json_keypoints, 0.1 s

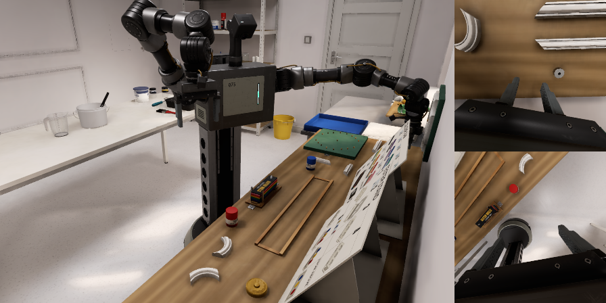R 472 -364 334, 0 0 -100, 0 -100 0, 110. L 539 650 65, 0 0 -100, -25 97 0, 44. Base. Camera 1322 -707 622, -81 42 -40, 46 89 0
{"right": {"points": [472.1, -364.2, 453.8, 472.1, -299.2, 333.9, 472.1, -429.2, 333.8]}, "left": {"points": [538.8, 650.2, 185.1, 530.7, 681.1, 65.1, 546.7, 618.9, 65.2]}, "base": [0.0, 0.0, 0.000]}

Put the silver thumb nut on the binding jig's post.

{"right": {"points": [471.9, -364.4, 453.9, 472.0, -299.4, 333.9, 472.0, -429.4, 333.8]}, "left": {"points": [538.7, 650.1, 185.1, 530.5, 681.0, 65.1, 546.6, 618.7, 65.2]}}
